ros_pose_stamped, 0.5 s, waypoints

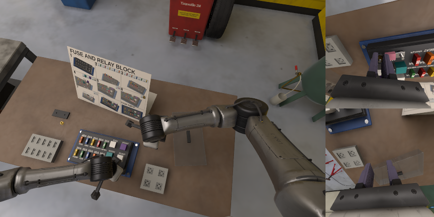R 338 0 1004, 0 0 -100, 91 -41 0, 35. L 256 195 919, 0 0 -100, 70 71 0, 13. Base. Head -11 69. Camera 215 -11 1660, 36 -7 -93, -20 -98 0
right_pose: {position: {x: 0.3382, y: -0.0001, z: 1.0037}, orientation: {x: -0.839, y: -0.545, z: 0.001, w: 0.001}}
right_gripper: {position: 0.0348}
left_pose: {position: {x: 0.2560, y: 0.1950, z: 0.9191}, orientation: {x: 0.379, y: 0.926, z: -0.001, w: 0.002}}
left_gripper: {position: 0.0127}
base: {forward: 0.0000, left: 0.0000, turn_left: 0.000}
head: {pan: -0.197, tilt: 1.199}

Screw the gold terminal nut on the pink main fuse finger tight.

right_pose: {position: {x: 0.3380, y: -0.0002, z: 1.0036}, orientation: {x: -0.839, y: -0.545, z: 0.000, w: 0.001}}
left_pose: {position: {x: 0.2559, y: 0.1952, z: 0.9196}, orientation: {x: 0.383, y: 0.924, z: -0.001, w: 0.002}}
left_gripper: {position: 0.0277}
head: {pan: -0.198, tilt: 1.199}
